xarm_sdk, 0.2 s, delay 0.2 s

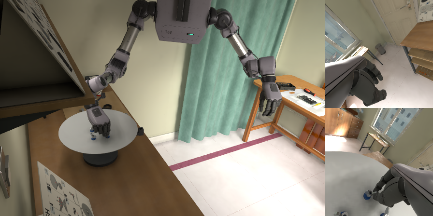R 571 -310 161, 4 9 -100, 70 70 9, 0, tips 15 40 124, 21 52 126, 5 45 63, -12 43 56, -28 40 50. L 461 419 307, 0 0 -100, -98 -20 0, 23, tips 15 -28 124, 22 -66 125, 5 -65 125, -11 -40 66, -27 -38 60. Base. Camera 1473 -63 857, -87 1 -50, -5 99 9
right.set_servo_cartesian([571.1, -309.5, 161.2, 174.8, -2.1, 135.2])
right.set_gripper_position(0)
right.move_thumb(14.9, 40.1, 124.1)
right.move_index(20.8, 52.0, 125.7)
right.move_middle(5.0, 44.6, 62.7)
right.move_ring(-11.8, 43.4, 55.6)
right.move_little(-27.8, 40.5, 50.3)
left.set_servo_cartesian([461.4, 419.3, 307.2, -179.9, 0.1, -78.7])
left.set_gripper_position(203)
left.move_thumb(15.2, -27.9, 123.8)
left.move_index(22.2, -66.2, 125.1)
left.move_middle(5.0, -65.5, 125.2)
left.move_ring(-11.3, -39.9, 65.9)
left.move_little(-27.0, -37.6, 59.6)
base.move(0.0, 0.0, 0.0)

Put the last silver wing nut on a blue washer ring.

right.set_servo_cartesian([570.5, -309.0, 161.5, 173.1, 2.0, 135.2])
right.move_thumb(17.2, 48.5, 121.4)
right.move_index(19.8, 42.6, 121.8)
right.move_ring(-11.6, 43.5, 55.6)
right.move_little(-27.6, 40.5, 50.2)
left.set_gripper_position(204)
left.move_thumb(15.2, -28.0, 124.2)
left.move_index(22.2, -66.0, 125.1)
left.move_middle(5.0, -65.4, 125.2)
left.move_ring(-11.5, -39.8, 65.7)
left.move_little(-27.1, -37.8, 60.0)
base.move(0.2, 0.2, 0.0)
